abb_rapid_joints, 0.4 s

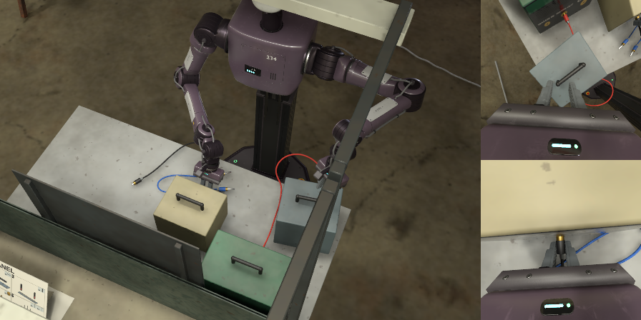R joints 2 22 -36 103 -11 -73 55, 464 -106 65, 40 -2 -92, -6 -100 0, 17. L joints 124 77 -116 114 -82 10 91, 448 344 342, 17 -13 -98, -58 -82 1, 32. Torso joints 873. Base. Camera 1442 405 2046, -50 -19 -85, -36 93 0
T_ROB_R: MoveAbsJ [2.3,22.5,-36.1,103.2,-11.1,-73.3,55.1], vmax, fine, tool0;
T_ROB_R: g_MoveTo 16.6;
T_ROB_L: MoveAbsJ [124.5,77.4,-115.5,113.7,-82.4,10.0,91.2], vmax, fine, tool0;
T_ROB_L: g_MoveTo 31.6;
Set_torso [872.8];
Set_base [0.0,0.0,0.0];

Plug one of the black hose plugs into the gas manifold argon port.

T_ROB_R: MoveAbsJ [2.3,22.5,-36.3,103.3,-11.0,-73.5,55.2], vmax, fine, tool0;
T_ROB_R: g_MoveTo 35.6;
T_ROB_L: MoveAbsJ [124.5,77.5,-115.5,113.8,-82.4,10.0,91.2], vmax, fine, tool0;
Set_base [-0.2,0.0,0.0];
